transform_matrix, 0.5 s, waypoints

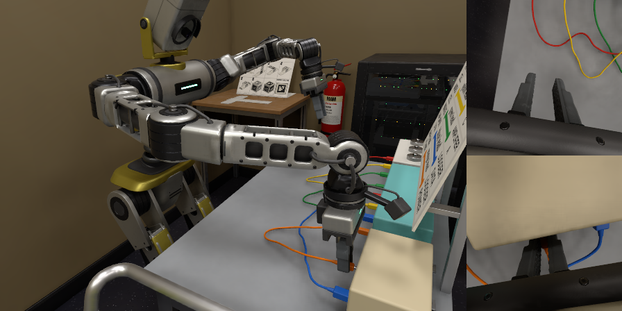R 624 -228 897, 9 0 -100, 0 -100 0, 11. L 415 294 1028, 29 1 -96, 1 -100 -1, 25. Base. Camera 701 -727 1292, -49 79 -37, 86 51 -3
right matrix: 0.996 0.000 0.093 0.624 0.000 -1.000 0.001 -0.228 0.093 -0.001 -0.996 0.897; gripper: 0.011
left matrix: 0.958 0.009 0.286 0.415 0.007 -1.000 0.008 0.294 0.286 -0.006 -0.958 1.028; gripper: 0.025
base: 0.000 0.000 0.000

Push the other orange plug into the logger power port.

right matrix: 0.996 0.000 0.093 0.626 0.000 -1.000 0.002 -0.227 0.093 -0.002 -0.996 0.897; gripper: 0.000
